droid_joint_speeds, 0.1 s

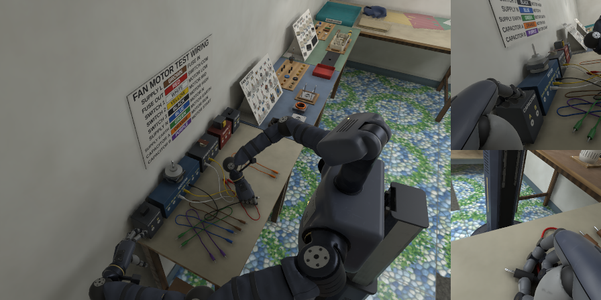R joints 62 44 -97 85 -68 82 96, 351 -226 -4, -33 -25 -91, -60 80 0, 1, tips 18 34 106, 19 56 108, 7 45 64, -10 42 58, -21 42 52. L joints 64 32 -56 28 132 -85 -75, 637 244 153, -16 -58 -80, -44 76 -47, 96, tips 15 12 123, 21 -106 124, 4 -106 125, -13 -107 122, -28 -104 102. Torso joints 732. Camera 187 613 1166, 25 -66 -70, -93 -37 1

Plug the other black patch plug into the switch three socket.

[0.01, 0.04, 0.00, 0.04, 0.00, 0.01, 0.01, 1.00, 0.010, 0.070, -0.040, 0.010, -0.050, -0.040, 0.000, 0.000, 0.011, 0.000, 0.000, 0.000, 0.000, 0.000, 0.000, 0.00, 0.01, 0.00, 0.02, 0.00, 0.01, 0.01, 0.00, 0.000, 0.000, 0.000, 0.000, 0.000, 0.000, 0.000, 0.000, 0.000, 0.000, 0.000, 0.000, 0.000, 0.000, 0.000, 0.000]
